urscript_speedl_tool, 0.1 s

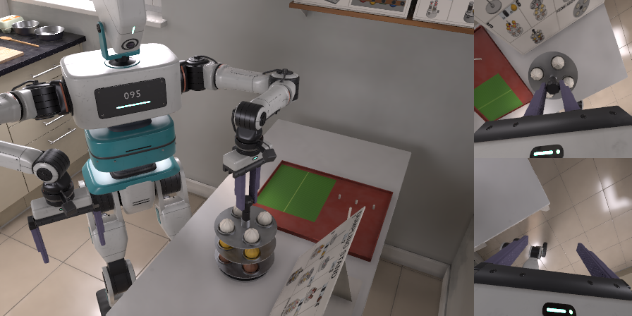R -403 820 786, 0 100 0, -89 0 -45, 128. L 39 744 891, 0 100 0, -75 0 -66, 34. Base. Camera 1758, 1 56 83, 100 -2 0

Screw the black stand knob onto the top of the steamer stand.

speedl(in_tool([0.000, 0.000, 0.000, 0.00, 0.00, 0.00]), a=5) # right
rq_move(0) # right
speedl(in_tool([0.004, -0.002, 0.000, 0.05, 0.03, 0.67]), a=5) # left
rq_move(193) # left
set_base([0.000, 0.000, 0.00])
